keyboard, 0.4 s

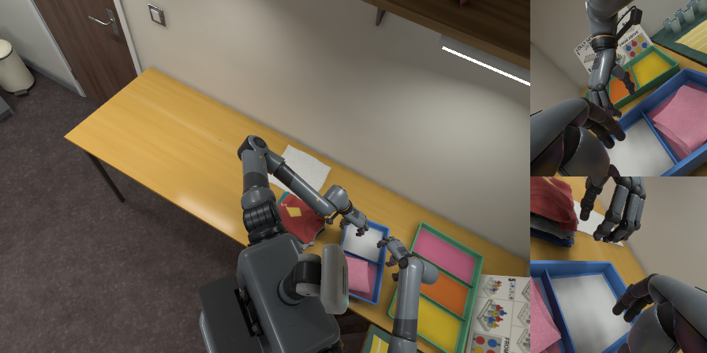R 641 1192 348, 2 100 9, -20 -8 98, 60, tips 17 7 123, 27 82 125, 6 84 124, -16 85 121. L 491 1147 434, 13 99 -5, -93 14 35, 48, tips 17 -14 124, 26 -78 125, 6 -79 125, -16 -80 121. Base. Camera 2115, 10 86 50, 99 -11 0

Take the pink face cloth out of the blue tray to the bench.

R> a16 f6 s17 k1 e12 l1 x19 thumb 0 5 0 index 0 -3 0 middle 0 -7 0 ring 0 -4 0 L> x3 index 0 -1 0
